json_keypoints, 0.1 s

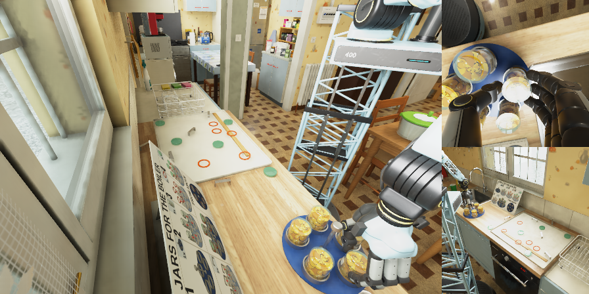R 740 63 77, 2 2 -100, 86 51 3, 54, tips 0 -37 176, 30 30 177, 0 40 179, -30 29 177. Camera 1113 -154 589, -75 -34 -57, -43 90 2
{"arm": {"points": [737.6, 61.2, 197.1, 708.5, 44.5, 76.1, 772.0, 81.8, 78.1], "thumb": [0.0, -37.1, 176.2], "index": [30.3, 29.6, 176.8], "middle": [0.0, 39.9, 178.9], "ring": [-30.3, 29.4, 177.3]}}

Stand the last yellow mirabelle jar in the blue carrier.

{"arm": {"points": [737.0, 61.3, 195.9, 707.4, 44.4, 74.9, 771.9, 82.2, 76.9], "thumb": [0.0, -37.8, 176.1], "index": [30.3, 31.1, 176.8], "middle": [0.0, 40.1, 178.7], "ring": [-30.3, 30.9, 177.3]}}
